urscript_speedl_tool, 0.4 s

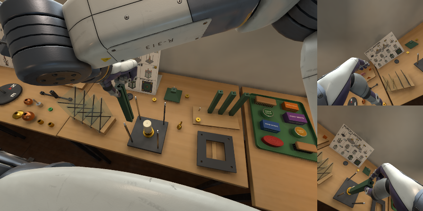R -106 282 252, 1 100 3, 25 -3 97, 7, tips 15 32 124, 15 63 125, 7 44 63, -10 42 56, -22 42 51. L -398 184 342, 0 100 0, -24 0 -97, 96, tips 15 12 123, 21 -106 124, 4 -106 125, -13 -107 122, -28 -104 102. Base. Head 14 55. Camera 1453, 0 82 57, 100 0 0

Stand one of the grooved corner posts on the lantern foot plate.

speedl(in_tool([0.046, -0.019, 0.025, 0.00, 0.01, 0.01]), a=5) # right
rq_move(255) # right
set_thumb([0.000, 0.000, 0.000]) # right
set_index([0.000, 0.000, 0.000]) # right
set_middle([0.000, 0.000, 0.000]) # right
set_ring([0.000, 0.000, 0.000]) # right
set_little([0.000, 0.000, 0.000]) # right
speedl(in_tool([0.000, 0.000, 0.000, 0.00, 0.00, 0.00]), a=5) # left
rq_move(0) # left
set_thumb([0.000, 0.000, 0.000]) # left
set_index([0.000, 0.000, 0.000]) # left
set_middle([0.000, 0.000, 0.000]) # left
set_ring([0.000, 0.000, 0.000]) # left
set_little([0.000, 0.000, 0.000]) # left
set_base([0.000, 0.000, 0.000])
set_head([0.00, 0.00])
